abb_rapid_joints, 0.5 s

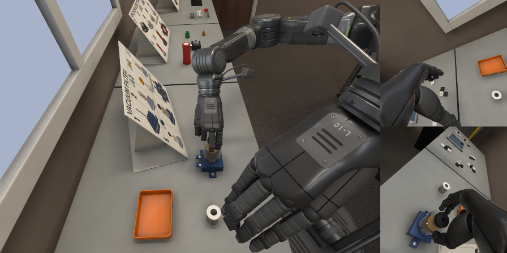R joints 69 57 -66 86 102 -67 -42, 508 -274 982, -1 -1 -100, 43 90 -1, 44, tips 15 17 124, 24 76 126, 6 77 125, -10 40 66, -21 39 59. L joints 82 -7 -35 69 20 -109 37, 583 -15 1200, 0 0 -100, -100 0 0, 96, tips 15 12 123, 21 -106 124, 4 -106 125, -13 -107 122, -28 -104 102. Torso joints 342. Camera 716 47 1457, -26 -62 -74, -91 42 -3
T_ROB_R: MoveAbsJ [69.1,56.9,-66.0,86.4,101.5,-66.5,-42.0], vmax, fine, tool0;
T_ROB_R: g_MoveTo 44.3;
T_ROB_R: Set_thumb [15.5,17.1,124.1];
T_ROB_R: Set_index [23.9,76.2,125.5];
T_ROB_R: Set_middle [6.3,76.6,125.3];
T_ROB_R: Set_ring [-10.0,39.9,65.8];
T_ROB_R: Set_little [-21.1,38.7,59.2];
T_ROB_L: MoveAbsJ [81.8,-6.7,-34.8,69.4,20.3,-109.0,37.3], vmax, fine, tool0;
T_ROB_L: g_MoveTo 96.0;
T_ROB_L: Set_thumb [15.0,12.0,123.1];
T_ROB_L: Set_index [21.1,-105.6,124.2];
T_ROB_L: Set_middle [4.0,-106.2,125.3];
T_ROB_L: Set_ring [-12.6,-106.9,121.5];
T_ROB_L: Set_little [-28.1,-104.4,102.2];
Set_torso [341.8];

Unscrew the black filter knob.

T_ROB_R: MoveAbsJ [66.2,61.1,-66.8,107.1,60.4,-62.9,32.5], vmax, fine, tool0;
T_ROB_R: g_MoveTo 44.0;
T_ROB_R: Set_thumb [15.4,16.5,124.2];
T_ROB_R: Set_index [23.9,76.6,125.7];
T_ROB_R: Set_middle [5.7,76.0,125.1];
T_ROB_R: Set_ring [-10.1,39.9,65.6];
T_ROB_R: Set_little [-20.7,38.7,59.2];
T_ROB_L: MoveAbsJ [81.8,-6.7,-34.8,69.2,20.3,-108.9,37.2], vmax, fine, tool0;
